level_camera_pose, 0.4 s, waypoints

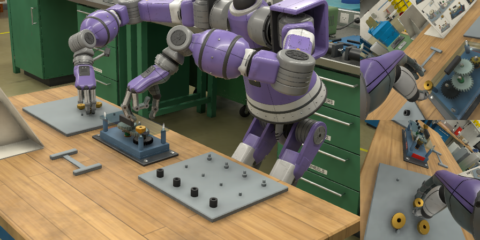R -284 634 1834, 0 100 0, 17 0 -99, 21, tips 15 28 125, 24 64 126, 6 64 126, -10 40 66. L -94 532 1486, 0 100 0, 95 0 32, 36, tips 15 -21 124, 24 -72 125, 6 -72 125, -10 -40 67. Base. Camera 662, 0 34 94, 100 -1 0
R429658708500600500517500401021t500500500i500500500m500500500r500500500 L477633622500600500595500532036t500500500i500500500m500500500r500500500 B500500500

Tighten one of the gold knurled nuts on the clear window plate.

R429658708500600500517500401004t501514496i499496498m500493497r500500497 L475635622499600500595501532036r500499500
